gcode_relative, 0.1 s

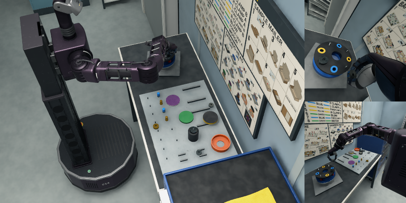R 524 -8 155, 0 0 -100, 75 66 0, 19, tips 13 21 104, 20 53 105, 5 53 106, -8 35 51, -18 34 46. Base. Camera 129 -1400 1577, 12 61 -78, 96 -28 -7

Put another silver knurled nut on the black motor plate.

G91 G1 X4.5 Y11.7 Z0.2 A0.2 B-0.1 C1.6 S4.4
